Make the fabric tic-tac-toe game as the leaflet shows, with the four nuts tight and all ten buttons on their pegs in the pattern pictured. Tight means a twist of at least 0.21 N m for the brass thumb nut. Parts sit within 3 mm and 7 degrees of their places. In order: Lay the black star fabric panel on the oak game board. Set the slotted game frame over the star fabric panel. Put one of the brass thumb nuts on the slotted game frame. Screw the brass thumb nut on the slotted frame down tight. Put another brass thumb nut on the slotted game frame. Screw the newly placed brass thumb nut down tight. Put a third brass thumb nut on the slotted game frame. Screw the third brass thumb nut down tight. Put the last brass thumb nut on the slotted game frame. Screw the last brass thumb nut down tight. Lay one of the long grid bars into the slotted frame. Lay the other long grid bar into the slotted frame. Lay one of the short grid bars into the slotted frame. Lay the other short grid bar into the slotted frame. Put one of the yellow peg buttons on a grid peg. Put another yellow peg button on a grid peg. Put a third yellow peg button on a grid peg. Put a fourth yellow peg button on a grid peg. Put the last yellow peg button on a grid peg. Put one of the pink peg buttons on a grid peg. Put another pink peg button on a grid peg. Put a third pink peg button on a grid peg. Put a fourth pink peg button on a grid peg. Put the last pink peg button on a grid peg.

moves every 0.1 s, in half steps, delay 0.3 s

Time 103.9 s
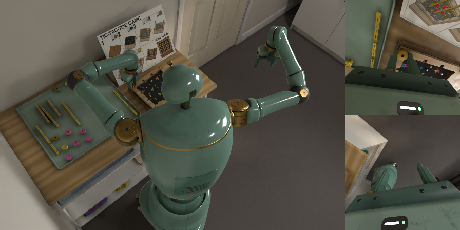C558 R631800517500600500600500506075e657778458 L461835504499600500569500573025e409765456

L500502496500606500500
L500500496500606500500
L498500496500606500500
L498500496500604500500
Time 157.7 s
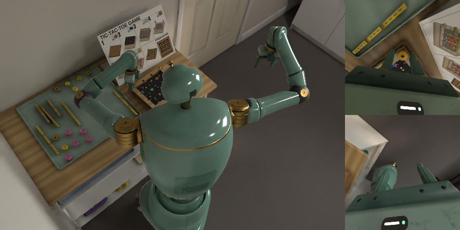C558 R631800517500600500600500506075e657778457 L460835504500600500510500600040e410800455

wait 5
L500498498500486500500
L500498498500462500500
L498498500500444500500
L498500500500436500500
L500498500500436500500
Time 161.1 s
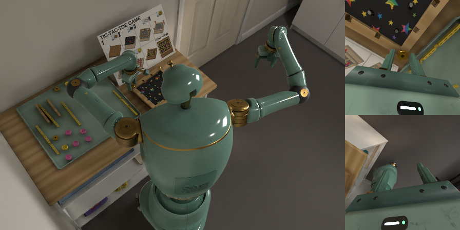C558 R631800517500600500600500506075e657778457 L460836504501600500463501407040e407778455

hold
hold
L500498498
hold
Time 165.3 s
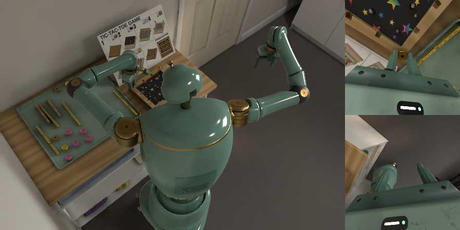C558 R631800517500600500600500506075e657778457 L460836504501600500454501411025e407777455

L500498498500582500500
L500498498500582500500
L500500498500582500500
L500500500500580500500
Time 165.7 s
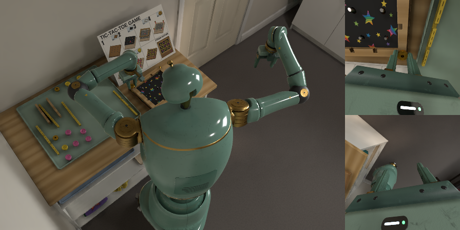C558 R631800517500600500600500506075e657778457 L460836504501600500412500453025e407782455

L500500500500580500500
L500500498502582498500
L500500498502582498500
L498500498500582500500
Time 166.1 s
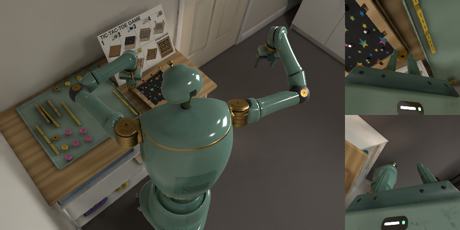C558 R631800517500600500600500506075e657778457 L460836504500600499401500510025e407786455

L498498498500582500500
L500498500500580500500
L500498500500580500500
L500498500500582500500
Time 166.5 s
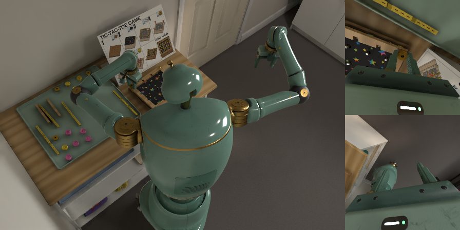C558 R632800517500600500600500506075e657778457 L460836504501600500424501565025e407791455

L498498498502582500500
L498498498502582500500
L500498500500564500500
L500500500500532500500
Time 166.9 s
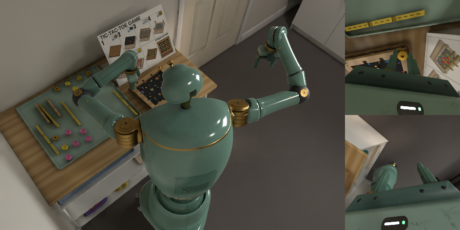C558 R631800517500600500600500506075e657778457 L460836504500600499474501596025e409795455

hold
hold
L500500500500500500514
hold
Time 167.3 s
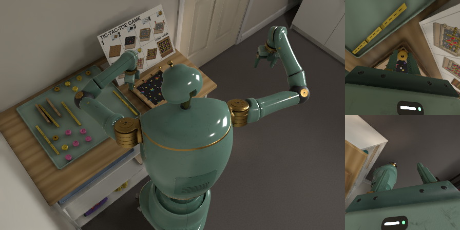C558 R631800517500600500600500506075e657778457 L460836504500600500510500599025e410800455

hold
L500498498
hold
hold
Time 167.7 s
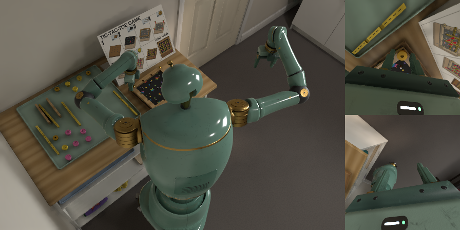C558 R631800517500600500600500506075e657778457 L460836504500600500510500599039e410800455

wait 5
L500500498500486500500
L500500498500462500500
L500498500500444500500
L500498500500436500500
L500498498500436500500
L500498498500438500500
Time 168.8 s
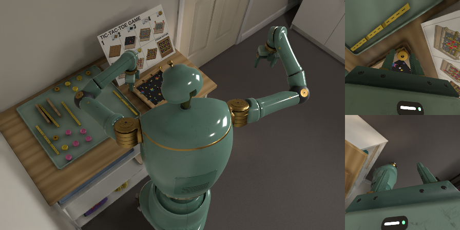C558 R631800517500600500600500506075e657778457 L460836504500600499498501600039e410799455

L500498500500438500500
L500500500500436500500
L500498500500436500500
L500498498500438498500
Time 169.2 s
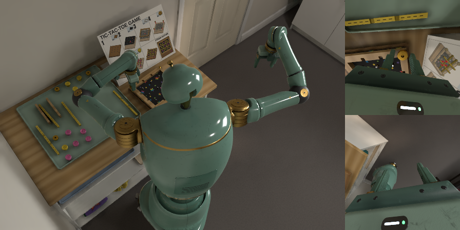C558 R631800517500600500600500506075e657778457 L460836504500600500453501588039e408795455

L500498498500438498500
L500500498500438500500
L500498500500436500500
L500498500500436500500
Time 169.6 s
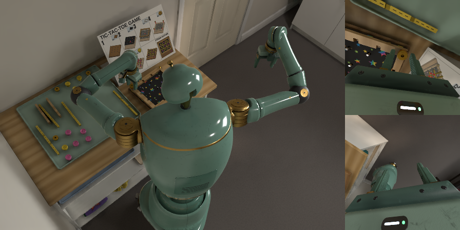C558 R631800517500600500600500506075e657778457 L460836504501600500419501558039e407791455

L500498500500436500500
L500500500500438500500
L498500498500438500500
L498498498500438500500
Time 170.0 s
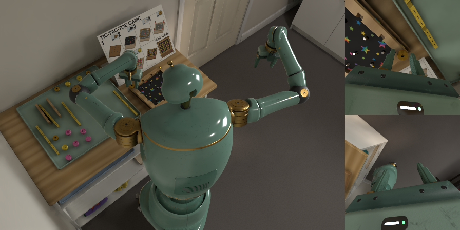C558 R631800517500600500600500506075e657778457 L460836504501600500401501515039e407788455

L500498500500438500500
L502498500500436500500
L500498498500436500500
L500498498500438500500
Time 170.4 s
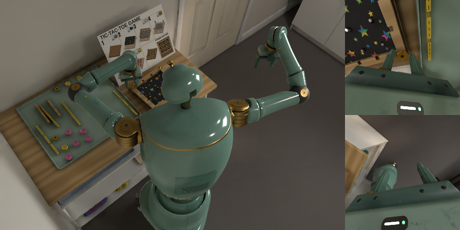C558 R631800517500600500600500506075e657778457 L460836504501600501405501469039e406784454

L500500500498438500500
L500500500498438500500
L500498500500436500500
L500498498500436500500
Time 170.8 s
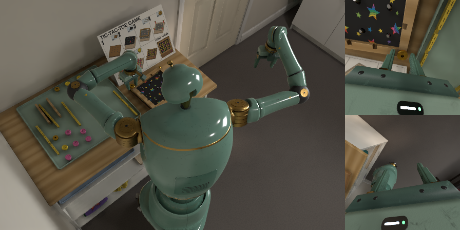C558 R631800517500600500600500506075e657778457 L460836504501600501429501430039e406781455

L500498498500438498500
L500500498500452500500
L500498500500476500500
hold
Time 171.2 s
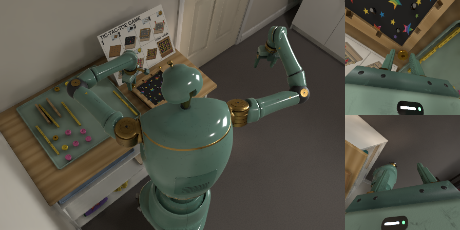C558 R631800517500600500600500506075e657778457 L460836504500600501468501405039e407777455

hold
hold
L500500498
hold
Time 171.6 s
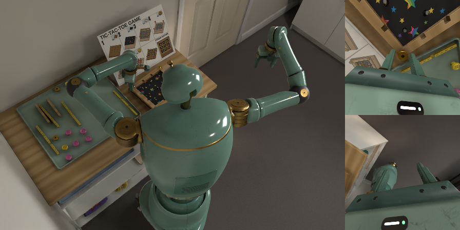C558 R631800517500600500600500506075e657778457 L460836504501600501490501401039e407776455

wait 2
L500498500500500500496
hold
L500498498500500500496
L500500498
L500500498500500500496
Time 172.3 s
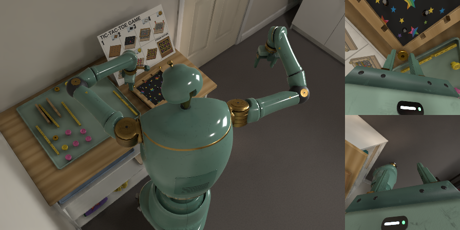C558 R631800517500600500600500506075e657778457 L460836504501600501489501401035e407776455

hold
L500498500500500500496
hold
L500498500
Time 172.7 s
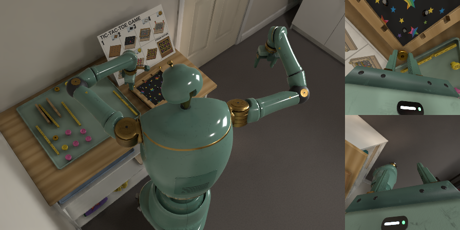C558 R631800517500600500600500506075e657778457 L460836504501600500489501401027e407776455

hold
L500498500502500500496
hold
hold
hold
L500498500500500500500
hold
hold
hold
L500498498
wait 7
L500498498500518500500
L500498498500550500500
L500498498500572500500
L500498498500580500500
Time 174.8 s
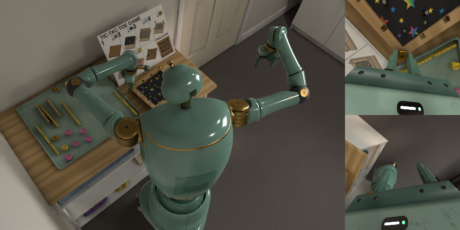C558 R631800517500600500600500506075e657778457 L460836504501600500490501401025e407776455

L500498498500582500500
L500498498502582500500
L498498498502580500500
L498498498500580500500
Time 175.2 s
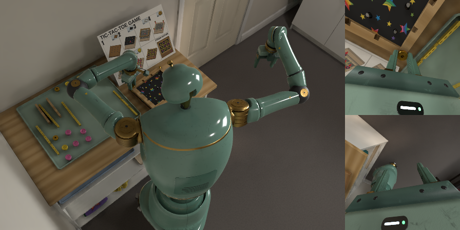C558 R631800517500600500600500506075e657778457 L460836504501600500447500415025e406779455

L498498500500582500500
L500498500502582500500
L500498500502582500500
L498498500500582500500
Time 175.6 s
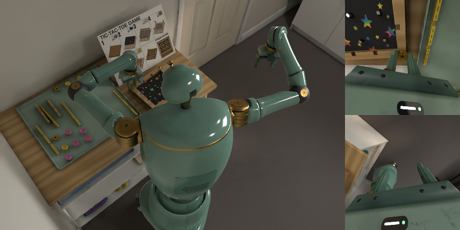C558 R632800517500600500600500506075e657778457 L460836504501600500408501460025e406784455

L498498500500582500500
L498498498502580500500
L500498498502580500500
L500498498500582500500
